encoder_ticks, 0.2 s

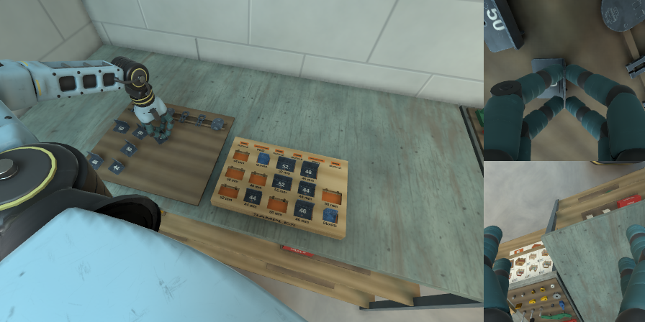R joints 104 90 -75 123 106 -114 -54, 332 -370 323, 0 0 -100, 0 100 0, 112, tips 19 -66 131, 19 66 131, -19 66 131, -19 -66 131. L joints 83 95 -109 92 -89 59 -18, 362 546 37, 8 -2 -100, 96 -25 8, 0, tips 18 7 131, 19 -7 132, -19 -7 131, -19 8 131. Torso joints 713. Base. Head 36 56. Camera 109 42 601, 45 33 -83, 59 -81 0
3227,3077,1195,3449,3259,754,1435,112,19,-66,131,19,66,131,-19,66,131,-19,-66,131,2992,3127,805,3100,1037,2723,1846,0,18,7,131,19,-7,132,-19,-7,131,-19,8,131,713,0,0,2048,2458,2684

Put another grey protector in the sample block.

3227,3078,1195,3449,3259,753,1435,112,19,-66,131,19,66,131,-19,66,131,-19,-66,131,2996,3134,813,3108,1034,2734,1847,0,18,-4,125,19,11,122,-19,13,121,-19,-12,121,713,0,0,2048,2457,2684
